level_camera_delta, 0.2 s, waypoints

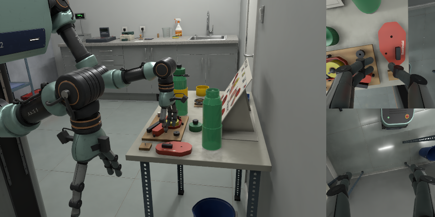R -167 373 498, 0 100 0, 37 0 93, 126, tips 0 -75 146, 12 74 147, -12 74 147. L 0 446 982, 1 100 1, -42 1 -91, 32, tips 0 25 145, 12 -24 147, -12 -23 147. Base. Camera 536, -2 36 93, 100 5 0

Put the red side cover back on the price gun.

R500500500 L498507472500486501501t500500500i500500500m500500500 B500500500
